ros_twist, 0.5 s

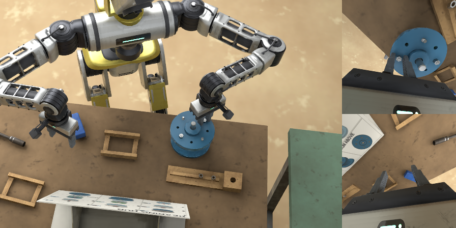R 362 -294 961, 0 0 -100, -72 -70 0, 65. L 371 182 893, -1 0 -100, 27 -96 0, 21. Base. Camera 1249 -288 2466, -50 20 -84, 28 96 6

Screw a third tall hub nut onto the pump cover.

right_twist: {linear: {x: 0.000, y: 0.000, z: 0.000}, angular: {x: 0.00, y: 0.00, z: 0.00}}
right_gripper: {position: 0.065}
left_twist: {linear: {x: 0.002, y: -0.002, z: 0.037}, angular: {x: 0.00, y: 0.00, z: 0.02}}
left_gripper: {position: 0.021}
cmd_vel: {linear: {x: 0.000, y: 0.000}, angular: {z: 0.000}}
